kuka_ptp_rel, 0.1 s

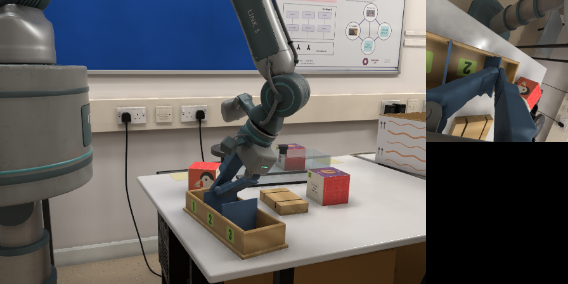R joints 33 69 89 12 56 -56, 424 -210 67, -35 43 -83, -12 86 50, 0. Torso joints 309. Camera 184 -911 318, 30 93 -20, 95 -31 0

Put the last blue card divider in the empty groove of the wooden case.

PTP_REL {A1 0.00, A2 -0.08, A3 0.10, A4 0.03, A5 0.00, A6 -0.03}
GRIP(0.0)
